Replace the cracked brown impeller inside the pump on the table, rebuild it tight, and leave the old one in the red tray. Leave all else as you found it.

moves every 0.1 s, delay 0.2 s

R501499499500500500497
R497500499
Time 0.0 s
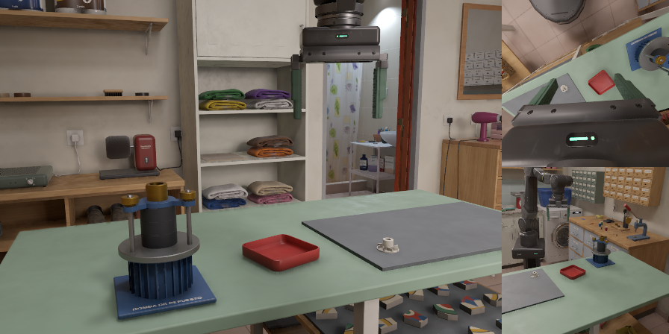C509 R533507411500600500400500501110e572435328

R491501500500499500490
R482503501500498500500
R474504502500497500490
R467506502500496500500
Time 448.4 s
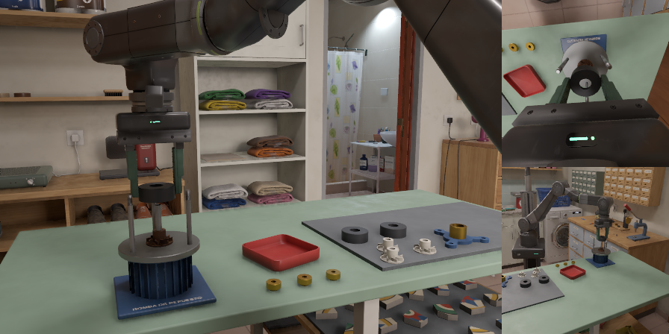C509 R461533417500600500406500465057e525464350

R472487482
R466496478
R465498478
R466499478
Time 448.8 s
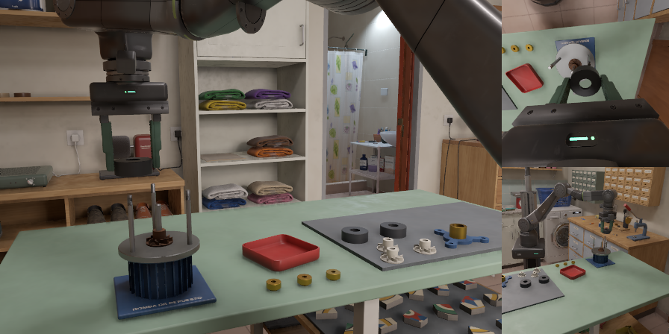C509 R452526411500600500406500465057e521467349

R466499478
R466500478
R467504479
R472513482500500501500
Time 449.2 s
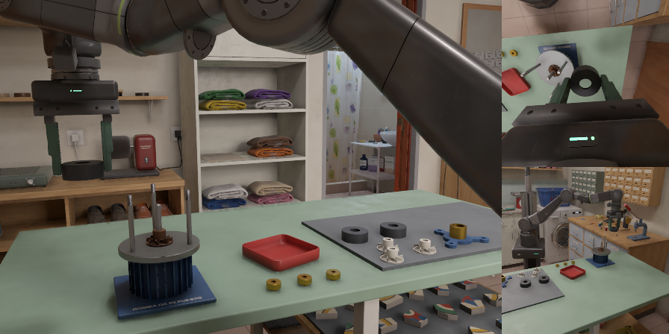C509 R436525402500600500406500465057e511477346

R478524485
R487532490
R493538495
R498540498
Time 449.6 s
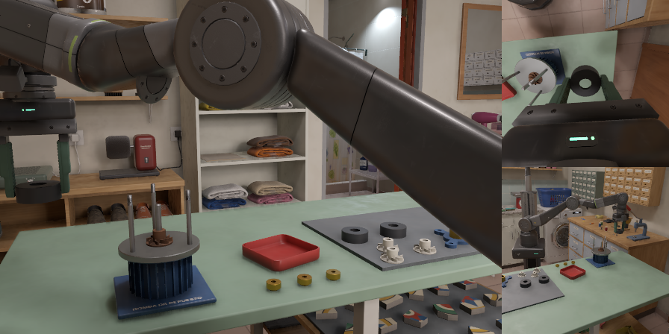C509 R424536394500600500406500465057e500489343

R500541499
R501540499
R501539499
R501538499
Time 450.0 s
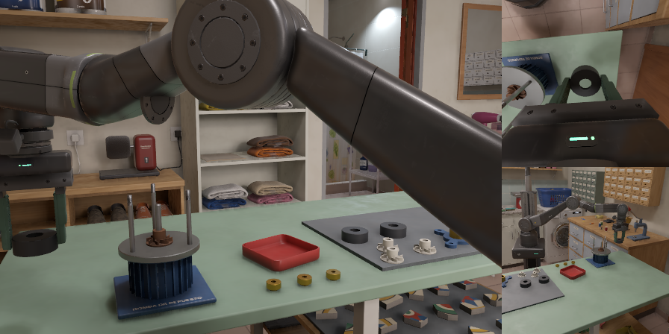C509 R423555394500600499406500465057e500489343

R501536499
R501529499
R501521499
R501513500
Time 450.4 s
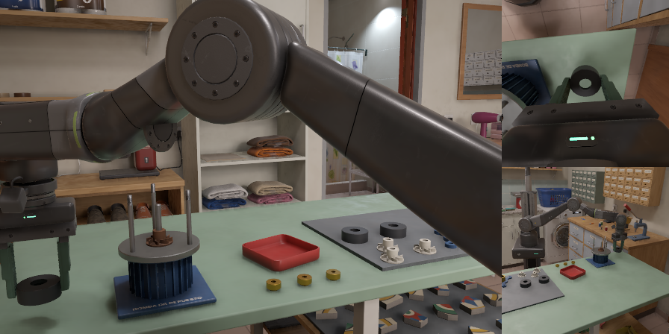C509 R423569394500600499406500465057e499492343

R501508500
hold
hold
hold
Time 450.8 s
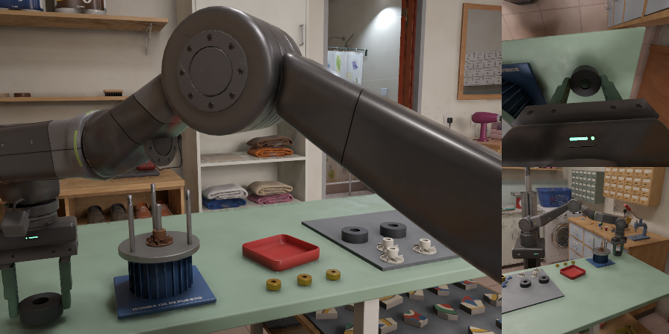C509 R423575394500600500406499465057e498494343

R501499499
R501501499
R502502499
R502502499
R501501500
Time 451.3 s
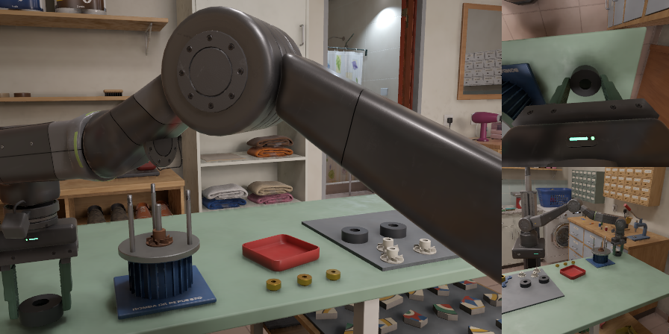C509 R423576394500600499406500465057e498494343

R501502500
R501502499
R501502499
R501502499
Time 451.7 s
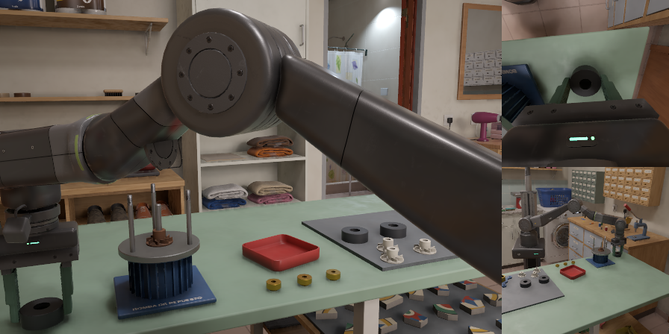C509 R423577394500600500406499465057e498495344

R501502500
R501499499
hold
hold
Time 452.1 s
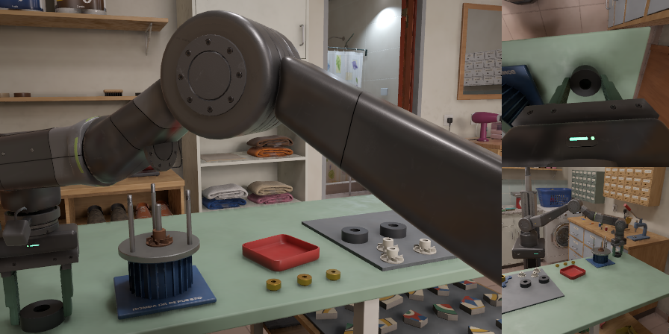C509 R423578394500600500406500465057e498495344

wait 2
R501499500
R501499500500500500515
R501499500500500500511
hold
R501499499
hold
